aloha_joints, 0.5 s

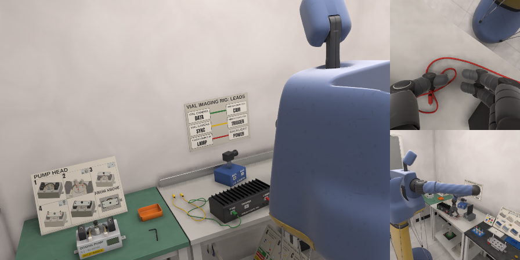R joints 93 59 -123 126 -64 -17 48, 522 -351 26, 0 -1 -100, -26 97 -1, 24, tips 0 -24 158, 15 22 160, -15 22 160. Torso joints 824. Base. Camera -505 833 860, 81 -52 -29, -56 -82 -11
[1.620, 1.038, -2.148, 2.207, -1.121, -0.294, 0.838, 0.16, 0.000, -0.024, 0.158, 0.015, 0.022, 0.160, -0.015, 0.022, 0.160, 0.824, 0.000, 0.000, 0.000]

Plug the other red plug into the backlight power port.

[1.678, 1.079, -2.130, 2.234, -1.170, -0.245, 1.005, 0.11, 0.000, -0.019, 0.157, 0.015, 0.019, 0.159, -0.015, 0.018, 0.159, 0.826, 0.000, 0.000, 0.000]
